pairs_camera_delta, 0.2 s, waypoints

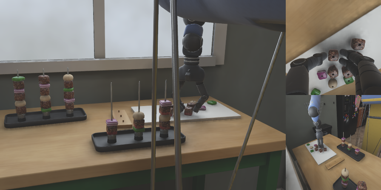R 188 49 1251, -2 97 26, -94 -10 33, 36, tips 0 -30 176, 15 28 178, -15 29 178. Camera 414, 2 -97 -26

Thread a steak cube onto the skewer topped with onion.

position x=+0 y=+4 z=-1 rotation rx=+0.2 ry=+0.0 rz=+0.1 grip=-1 thumb thumb_x=+0 thumb_y=+2 thumb_z=+0 index index_x=+0 index_y=-3 index_z=+0 middle middle_x=+0 middle_y=-2 middle_z=+0
